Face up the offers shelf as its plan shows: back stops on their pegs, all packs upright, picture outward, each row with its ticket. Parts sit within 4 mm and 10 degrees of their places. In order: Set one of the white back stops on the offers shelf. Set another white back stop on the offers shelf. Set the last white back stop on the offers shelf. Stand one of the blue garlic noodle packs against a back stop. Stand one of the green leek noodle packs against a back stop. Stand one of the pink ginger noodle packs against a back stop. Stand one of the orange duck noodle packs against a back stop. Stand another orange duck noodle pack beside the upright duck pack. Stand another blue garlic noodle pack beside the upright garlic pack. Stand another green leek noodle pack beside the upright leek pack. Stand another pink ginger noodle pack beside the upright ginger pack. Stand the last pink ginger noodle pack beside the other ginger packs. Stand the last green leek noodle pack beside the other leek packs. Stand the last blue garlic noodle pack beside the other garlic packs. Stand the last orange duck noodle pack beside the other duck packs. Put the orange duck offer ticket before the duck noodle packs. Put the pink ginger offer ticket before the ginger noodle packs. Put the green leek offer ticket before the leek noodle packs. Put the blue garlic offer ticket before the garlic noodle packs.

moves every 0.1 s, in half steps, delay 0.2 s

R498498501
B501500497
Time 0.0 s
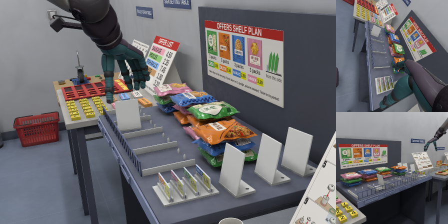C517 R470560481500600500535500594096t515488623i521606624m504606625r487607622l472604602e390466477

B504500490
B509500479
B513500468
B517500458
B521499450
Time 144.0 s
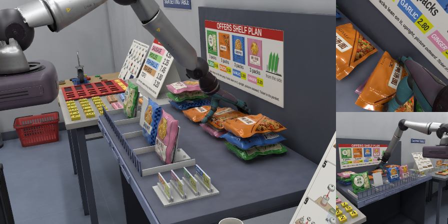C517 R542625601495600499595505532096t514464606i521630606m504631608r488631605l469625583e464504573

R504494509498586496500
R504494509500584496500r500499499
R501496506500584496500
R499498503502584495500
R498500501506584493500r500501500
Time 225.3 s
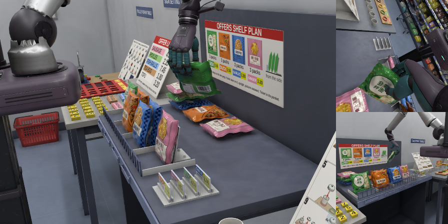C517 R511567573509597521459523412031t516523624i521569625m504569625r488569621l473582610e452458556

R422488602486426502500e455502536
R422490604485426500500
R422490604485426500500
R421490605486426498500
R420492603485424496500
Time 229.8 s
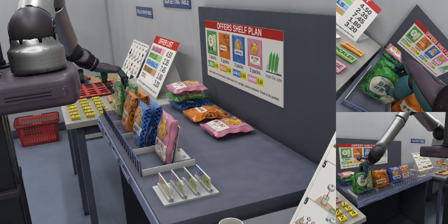C517 R440603665523597507592476532031t515523624i521569625m504569625r487570622l473582610e403491593

hold
hold
R498500496501500502500
hold
hold
hold
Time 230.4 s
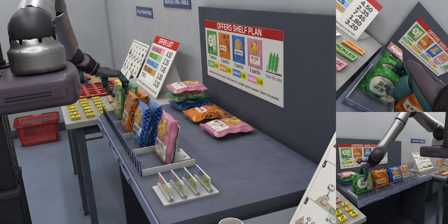C517 R440606665523597508592476532031t515523624i521569625m504569625r487570622l473582610e403493594

R498500496t501517496i499490498m500495499r500498500
R496500495t500499500i500499500m500499500r500499500
R494500496t500498500i500502500m500502500r500502500l500502500
R494498496t500496500i500504500m500504500r500504500l500505500
R499490498t500496500i500506500m500507500r500506500l501502501
R504478498i500505500l500501500
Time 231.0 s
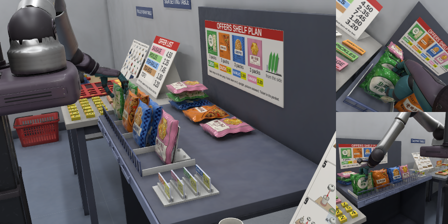C517 R440606665523597508592476532036t515520624i521571625m504571625r487572622l472585610e402493594

R508468498t500499500i500503500m500502500l499500499
R509460500l500495500
R508448498l499495499
R506436499i500499500l500494498
R504430498l500497498
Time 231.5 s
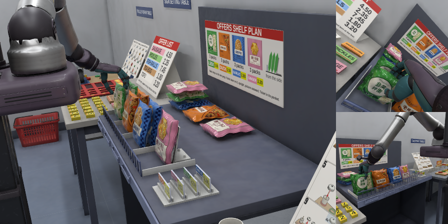C517 R441600665522597508592476532043t515518624i521576626m504576625r487576622l473580612e403488592

R503432497l500501499
R500446496
R499460498
R499476498
hold
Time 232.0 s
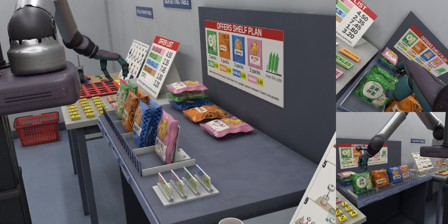C517 R442587665522597508592476532042t515518624i521575626m504576625r487576622l473578610e405480588

hold
hold
hold
R525492482501512502500t500488500i500512500m500512500r500512500l500511499
R554488464502524504500t500476500i500524500m500520501r500521500l499521495
R591492440503538507500t501470498i500533496m500532498r501526499l500526491
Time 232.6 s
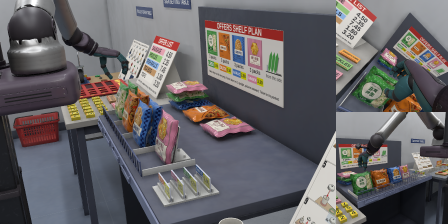C517 R442586665522597508592476531046t515516624i521577626m504578625r487578622l473581610e405479587

R615504425504548509500t500469492i500532490m500533491r500534490l499527485
R632516415505556511500t501470486i500529484m500532484r500531486l498526479e573500501
R639524409505560511500t501476484r500521488
R642528408505560511500t499486489i500513490m500511492
R641532409507560510500t499495495m500506496r500507494l499504496
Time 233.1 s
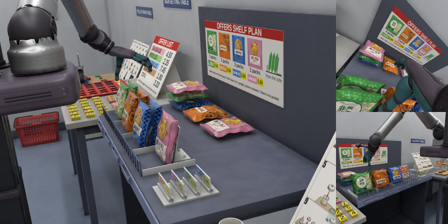C517 R466587650518598504598482497096t516469613i521624612m504624613r487624610l470621588e417477587

R641534409509560509500t499499497
R638538408509560509500m500502498
R638540408510558507500
R636542408510558507500e600542491
R636544408511558506500e602548486
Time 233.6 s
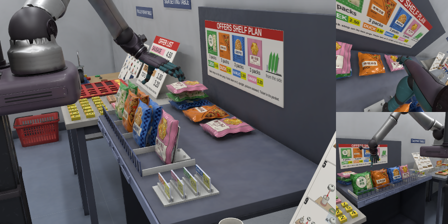C517 R495595631512599503588491454096t515464606i521630607m504630608r487631604l469625584e435482587

R634548409511558504500e604558483
R634550409512558503500
R631554411512556501500
R624556416512554501500
R611558425511548499500
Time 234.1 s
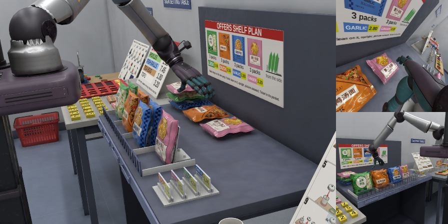C517 R524606613511599506561498421096t515464606i521630607m504630608r487631604l469625584e457493583

R592556438509540500500
R572550451506530499500
R547542467504520500500
R528534478504512498500
hold
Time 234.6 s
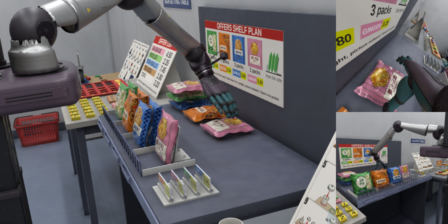C517 R544618600512599508537503407096t515464606i521630607m504630608r487631604l469625584e471510577

R504510494
hold
hold
hold
R500524500
